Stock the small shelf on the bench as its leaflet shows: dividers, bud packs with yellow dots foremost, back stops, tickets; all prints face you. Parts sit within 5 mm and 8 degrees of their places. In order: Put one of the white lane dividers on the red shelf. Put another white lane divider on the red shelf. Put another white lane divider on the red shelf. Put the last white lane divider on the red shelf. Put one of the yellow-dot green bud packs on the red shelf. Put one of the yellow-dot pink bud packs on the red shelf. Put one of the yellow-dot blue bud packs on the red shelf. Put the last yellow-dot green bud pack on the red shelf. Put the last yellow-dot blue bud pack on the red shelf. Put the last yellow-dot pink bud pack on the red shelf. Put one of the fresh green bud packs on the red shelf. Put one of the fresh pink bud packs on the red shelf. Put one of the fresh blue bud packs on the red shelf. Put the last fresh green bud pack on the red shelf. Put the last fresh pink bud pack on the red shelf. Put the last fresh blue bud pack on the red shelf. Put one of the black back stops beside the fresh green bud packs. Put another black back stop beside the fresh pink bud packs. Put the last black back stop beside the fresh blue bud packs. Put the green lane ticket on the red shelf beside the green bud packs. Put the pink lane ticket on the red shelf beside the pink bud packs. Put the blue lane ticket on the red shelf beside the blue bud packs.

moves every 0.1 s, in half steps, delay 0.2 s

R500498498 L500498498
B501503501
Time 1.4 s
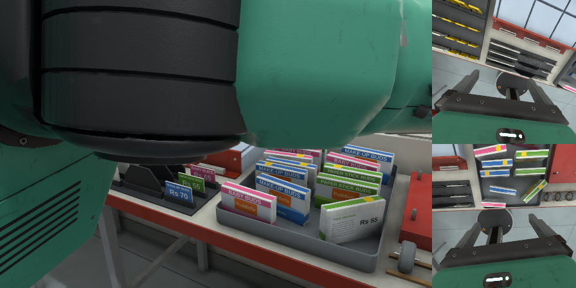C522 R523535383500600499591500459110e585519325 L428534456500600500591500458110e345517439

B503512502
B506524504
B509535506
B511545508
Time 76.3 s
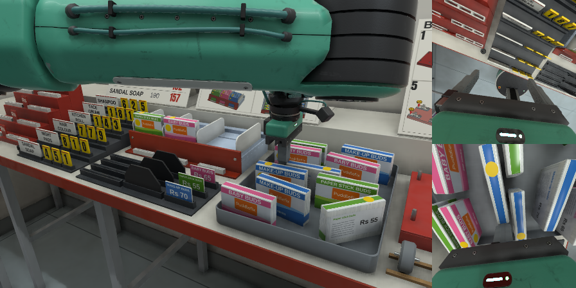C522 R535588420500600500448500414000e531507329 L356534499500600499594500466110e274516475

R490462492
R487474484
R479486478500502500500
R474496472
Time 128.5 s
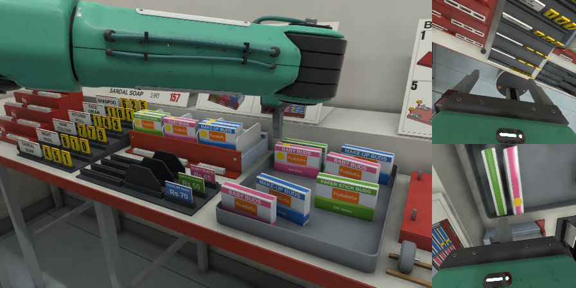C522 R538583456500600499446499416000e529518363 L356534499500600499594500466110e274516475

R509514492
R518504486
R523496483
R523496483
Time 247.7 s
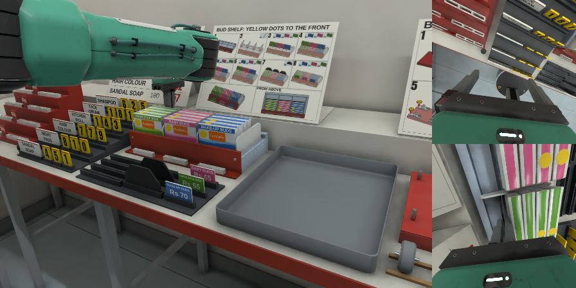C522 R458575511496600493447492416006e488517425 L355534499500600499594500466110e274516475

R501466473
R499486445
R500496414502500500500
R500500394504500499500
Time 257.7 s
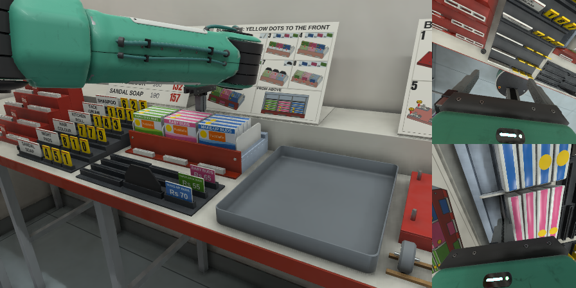C522 R484577494496600491447490416003e507520407 L355534499500600499594500466110e274516475

R499496496
R502482500
R503464504
R500452502
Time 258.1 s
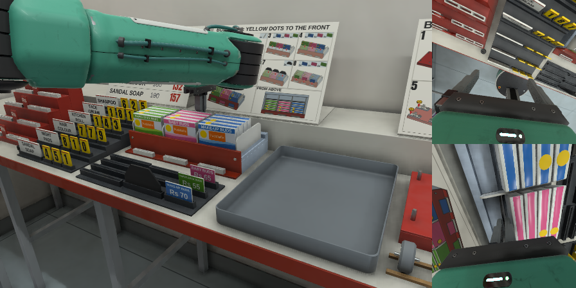C522 R485576494496600492447491416006e508519406 L355534499500600499594500466110e274516475

R499452494
R489466474
R476486450
R465498423502500500500
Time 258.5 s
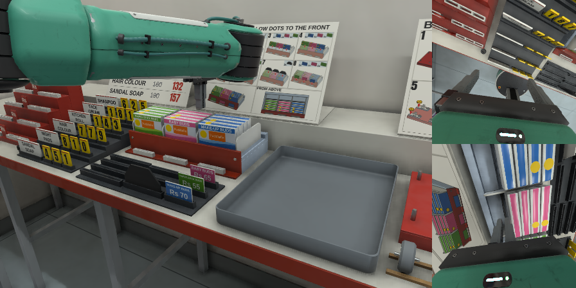C522 R484567493496600492447491416006e509516406 L355534499500600499594500466110e274516475

R457500405504500497500
R451498395504500497500
R449498396
R449500396502500500500
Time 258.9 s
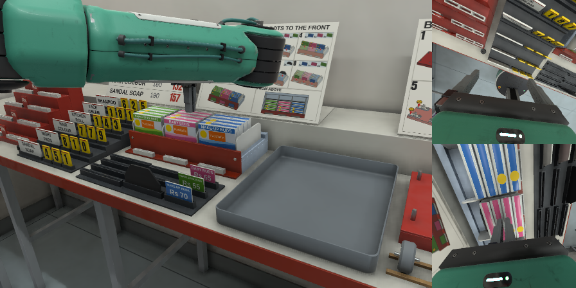C522 R475567474498600495447494415006e518518393 L355534499500600499594500466110e274516475

R449500394502500500500
R449502394502500500500
R449500396502500500500
R449500396502500498500e517496460
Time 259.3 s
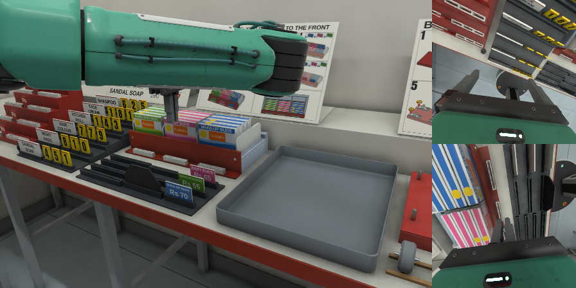C522 R465567453498600497447497415006e523519381 L355534499500600499594500466110e274516475

R449500398502500498500
R453500407502500500500
R460502418502500500500
R472510442
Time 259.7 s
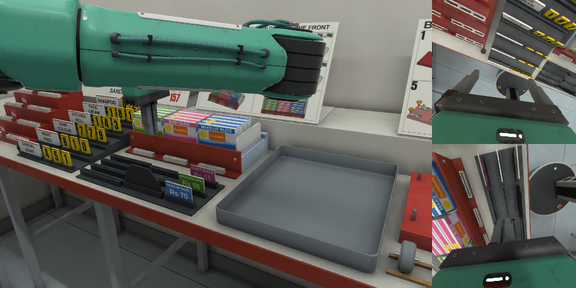C522 R455567432500600500447500415006e526519372 L355534499500600499594500466110e274516475

R482522463
R490546482
R496564493
R500554498
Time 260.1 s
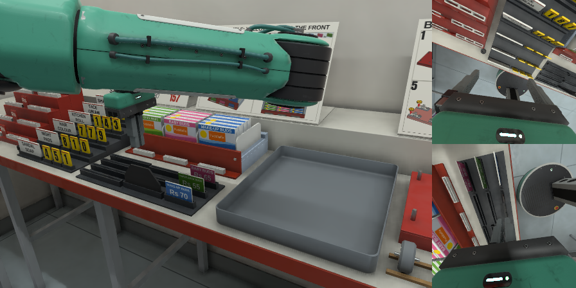C522 R450572423500600500447500415006e527521369 L355534499500600499594500466110e274516475

R500532498
R498514498
hold
hold
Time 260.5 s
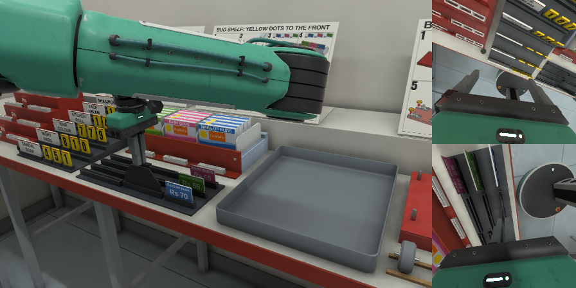C522 R450581423500600500447500415006e526525368 L355534499500600499594500466110e274516475

hold
R500498498500500500517
hold
hold
hold
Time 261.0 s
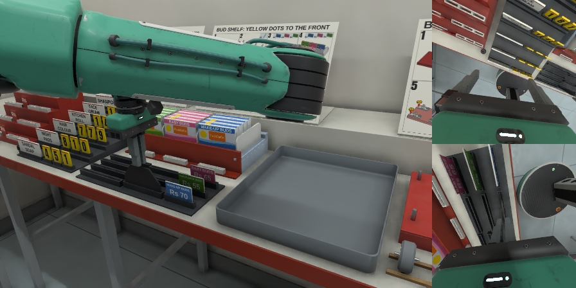C522 R450581423500600500447500415023e526525368 L355534499500600499594500466110e274516475

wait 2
R500502500
R498504500502500498500
R498510500
R498514498
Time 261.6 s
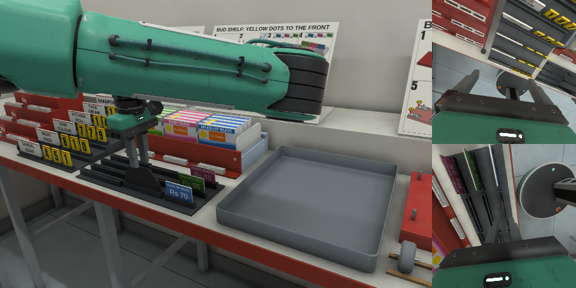C522 R450582423500600500447500415023e526526369 L355534499500600499594500466110e274516475

R500516498
R500512498
R500506498
hold
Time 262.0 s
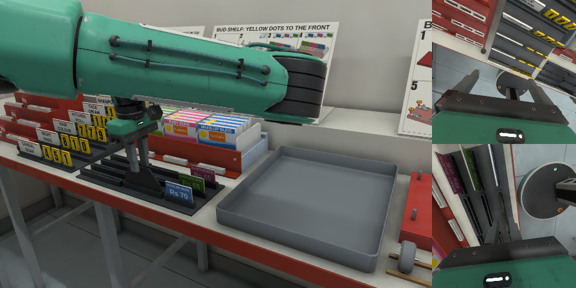C522 R450585423501600500447501415023e526527369 L355534499500600499594500466110e274516475

hold
R500498498500500500478
hold
hold
hold
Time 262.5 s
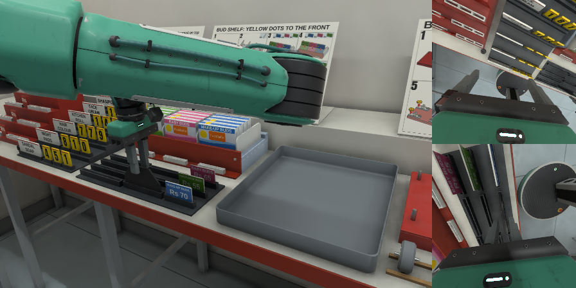C522 R450585423501600500447501415003e526527369 L355534499500600499594500466110e274516475

R500496498
R500484498
R500464500
R507434507
R522410518500500500500e509452506
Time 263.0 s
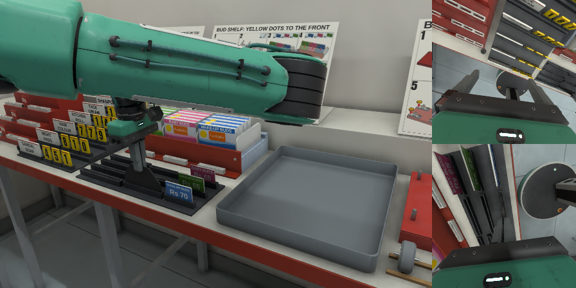C522 R450583423501600500447500415003e526526369 L355534499500600499594500466110e274516475

R542398537496500503500
R564398555
R576410567494500503500
R581426570494500503500
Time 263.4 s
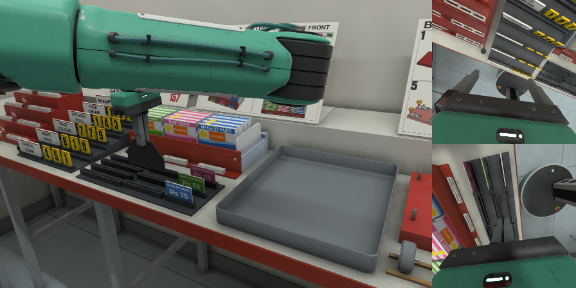C522 R457564429499600499447499415003e528515369 L355534499500600500594500466110e274516475

R582454574496500503500
R581482572496500503500
R583496571496500501500
R584498573498500500500
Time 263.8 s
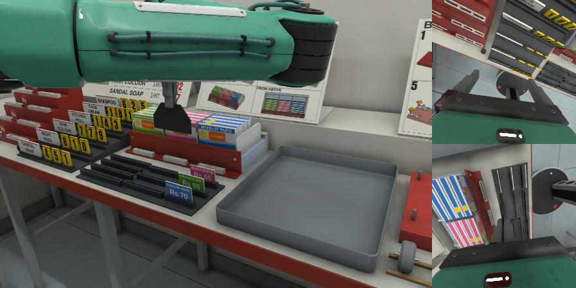C522 R474551445497600495447494415003e528511372 L355534499500600500594500466110e274516475

R584500573498500500500e487492539
R584500573496500501500
R582500574496500501500
R577500570496500501500
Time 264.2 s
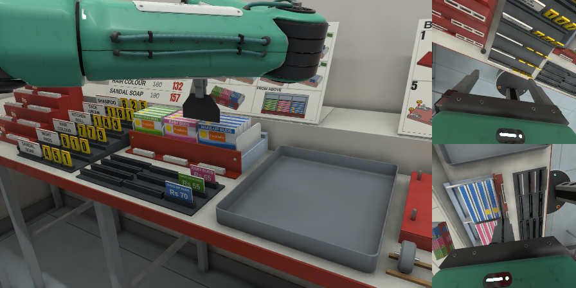C522 R492551461495600492447490416003e525510379 L356534499500600500594500466110e274516475

R569500560498500500500
R554500546
R536500530500500498500
R520504517
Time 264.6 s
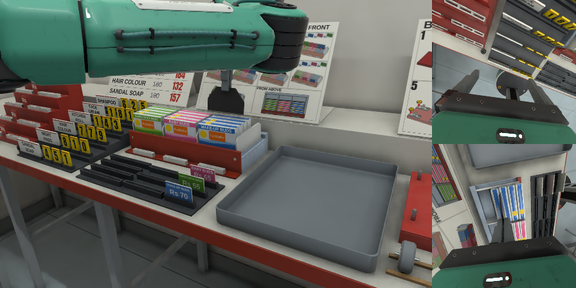C522 R508551475493599489447486416003e521509389 L356534499500600499594500466110e274516475

R507518507
R502534502500500500500
R500536498
R500528498
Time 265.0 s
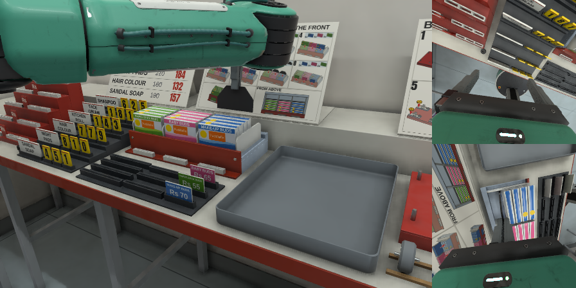C522 R512554479493599488447487416003e519510392 L355534499500600500594500466110e274516475

R500514498
hold
hold
hold
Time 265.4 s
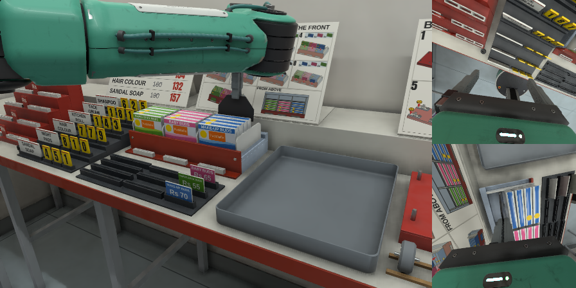C522 R512559479493599488447486416003e519511391 L355534499500600499594500466110e274516475

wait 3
R497512496
R497530496
R497544494
R497548494
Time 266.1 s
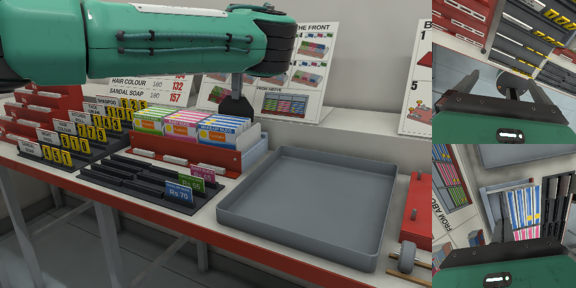C522 R512561479493599488447486416003e519513391 L355534499500600499594500466110e274516475

R497544494
R497536494
R497524496
R497518496502500498500
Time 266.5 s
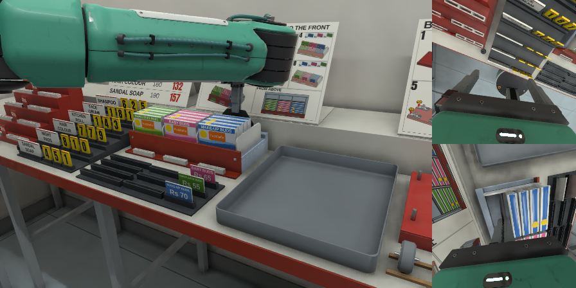C522 R512571478493599488447486416003e519517390 L355534499500600499594500466110e274516475

R497512496504500497500
R497512496504500497500
R497512496504500497500
R497512494504500497500
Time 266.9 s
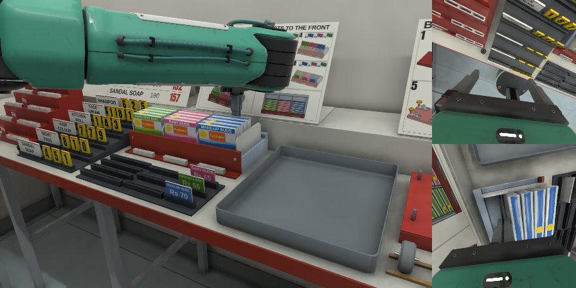C522 R511575478494599490447488416003e520518389 L355534499500600499594500466110e274516475

R497506496504500497500
hold
hold
R500500498500500500514
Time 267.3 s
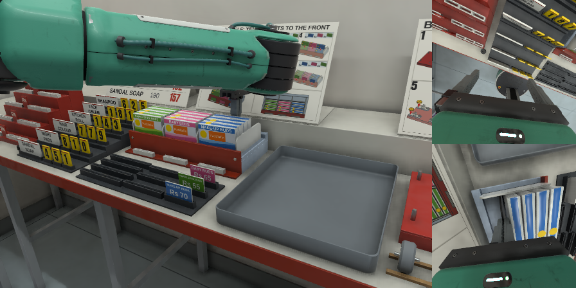C522 R511577477496600492447491416003e520519388 L355534499500600499594500466110e274516475

R500500498500500500505
R498496498
R500480500
R500464502
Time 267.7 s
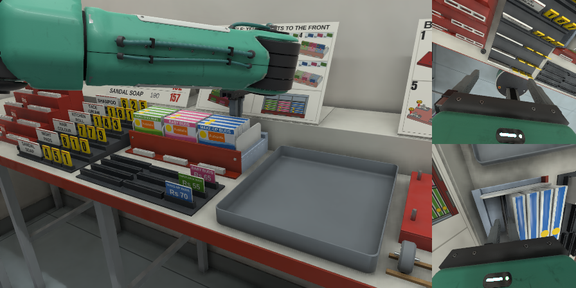C522 R511578477496600491447491416006e520519388 L355534499500600499594500466110e274516475

R500452502
R497452496
R487466476502500500500
R476488450
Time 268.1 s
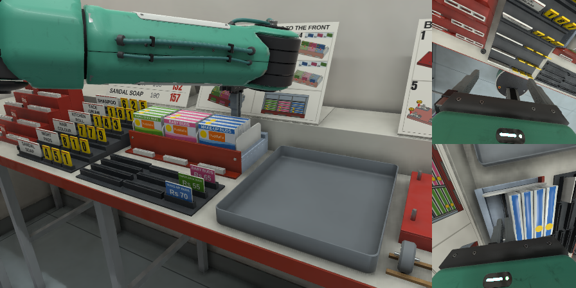C522 R511570478496600492447491416006e520516388 L355534499500600499594500466110e274516475

R463498424504500499500
R453498405504500497500
R447498398504500497500
R445500399504500499500
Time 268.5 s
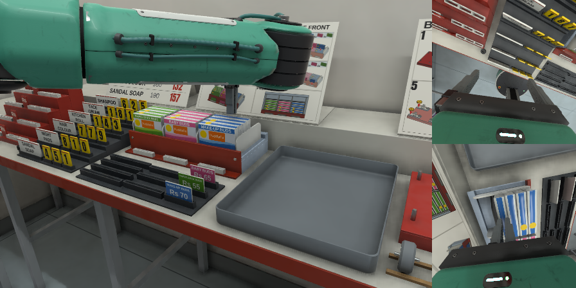C522 R505568466497600494447493415006e526516375 L355534499500600499594500466110e274516475

R445500399502500500500e520490423
R447500396502500500500
R445500397502500498500
R447500398504500497500
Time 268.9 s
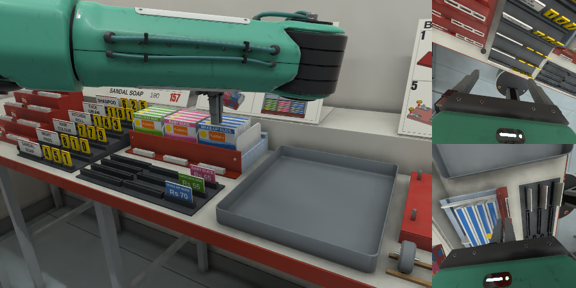C522 R494567445499600497447497415006e531514357 L355534499500600499594500466110e274516475

R451500408
R458506421502500500500
R468526443
R481550465
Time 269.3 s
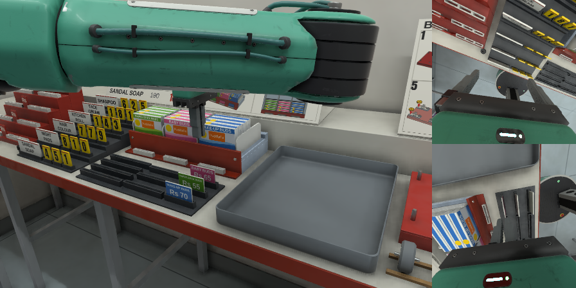C522 R484568425500600500447500415006e532512343 L355534498500600499594500466110e274516475

R491568483
R497576494500500500500
R498558498
R500534498
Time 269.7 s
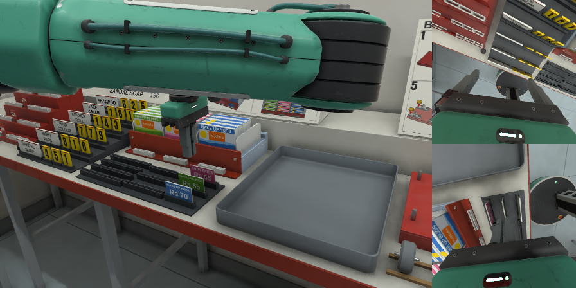C522 R481579418500600500447500415006e531515340 L355534499500600499594500466110e274516475

R500512498
hold
R498498498
hold
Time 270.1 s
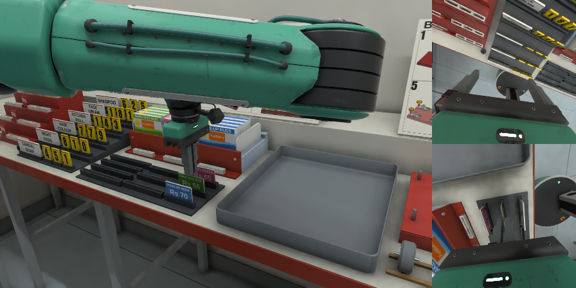C522 R481586418500600500447500415006e531517341 L356534499500600500594500466110e274516475

R500498498500500500515
R500498498
hold
hold
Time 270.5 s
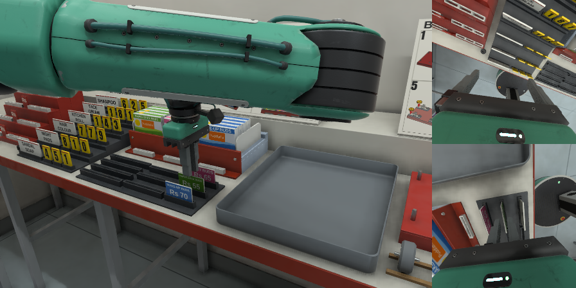C522 R481586418500600500447500415021e531517341 L355534499500600499594500466110e274516475

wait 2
R498502498
R496506501
R498512500
R498516498
R498516498
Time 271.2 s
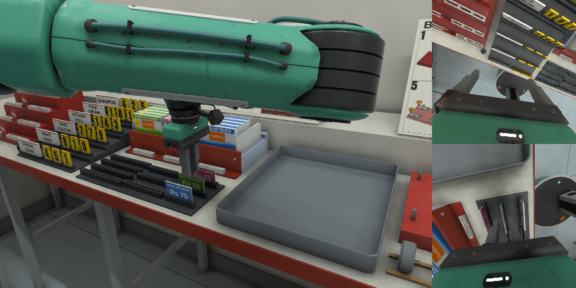C522 R481587418500600500447500415021e531517341 L355534499500600499594500466110e274516475

R498512498
R500506498e501498504
Re501496504
R500498500
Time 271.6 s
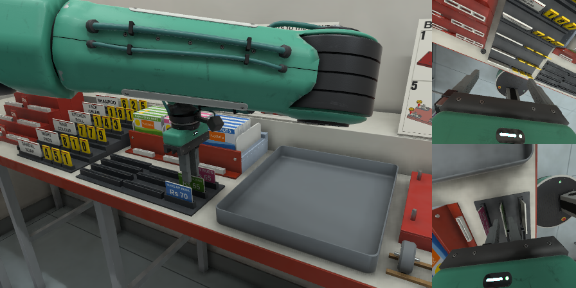C522 R480591418500600500447500415021e531518341 L356534499500600499594500466110e274516475

hold
R498498498500502500480
hold
hold
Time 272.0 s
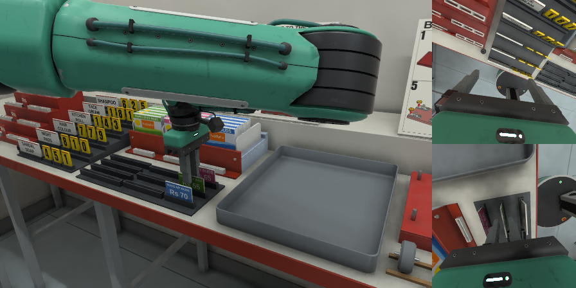C522 R481591418500600500447500415014e531518342 L356534499500600499594500466110e274516475

hold
R500496498
R500484498
R498466500
R491446508
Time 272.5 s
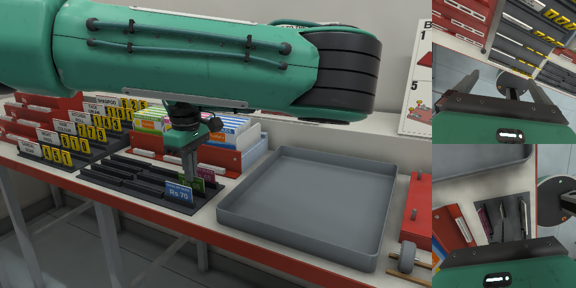C522 R481590418500600500446500416002e531517341 L356534499500600499594500466110e274516475

R482436522
R466454545
R452478568500498500500
R443494585e482524616
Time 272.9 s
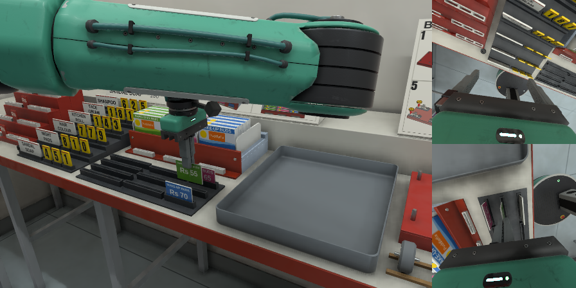C522 R478579422500600500446500416002e531517347 L355533498500600500594500466110e274516475

R438496592
R437496592
R436498590
R438498590
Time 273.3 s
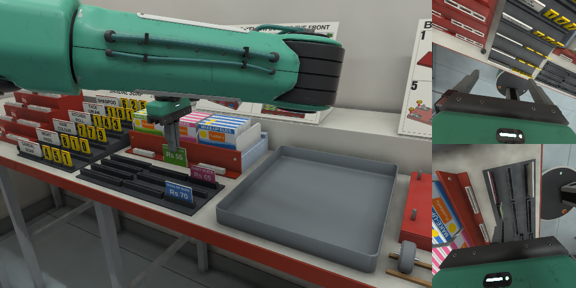C522 R466578440500600499447500415002e526522372 L356534499500600499594500466110e274516475

R438498590
R438498590
R440498589
R443496585
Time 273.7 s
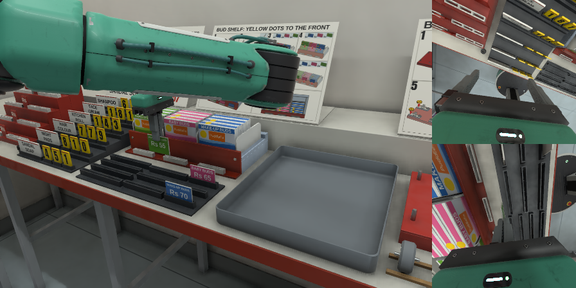C522 R453578459500600499447500415002e515525394 L355534499500600500594500466110e274516475

R450496575
R462498556
R473498538
R485498519
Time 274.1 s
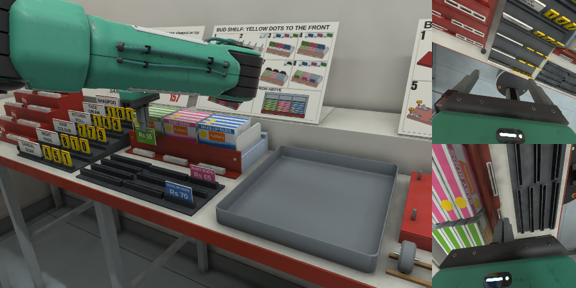C522 R442578477501600500447500415002e504526409 L355534499500600499594500466110e274516475

R495500507
R500510500
R502520498
R502524498
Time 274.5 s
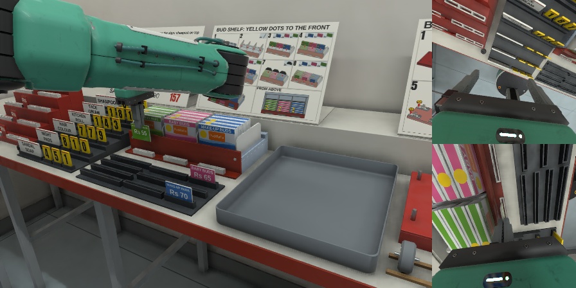C522 R439578481501600500447501415002e501526411 L355534499500600499594500466110e274516475

R502522498
R500514498
hold
hold
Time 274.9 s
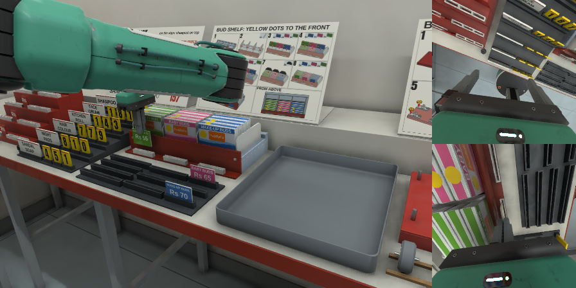C522 R439583481501600500447500415002e501528411 L355534499500600499594500466110e274516475

hold
hold
hold
R502498498
hold
R502498498
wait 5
R498498498500500502500
R496500499498500502500
R496506499
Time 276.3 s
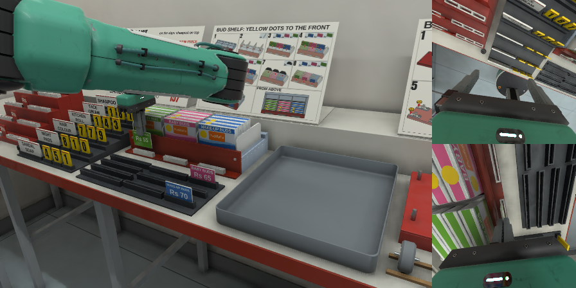C522 R439584481501600500447500415002e501529411 L355534499500600499594500466110e274516475

R498510498
R500512498
R500510498
R500512498
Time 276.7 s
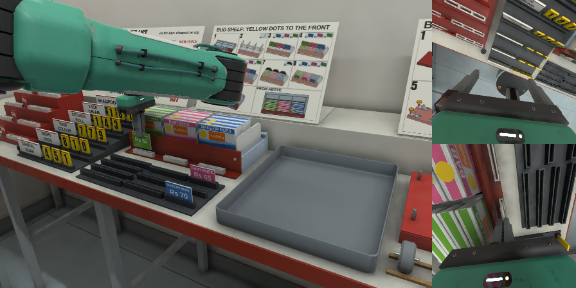C522 R438586481500600499447499415002e500530411 L355534499500600499594500466110e274516475

R500514498
R500516498
R500518498
hold
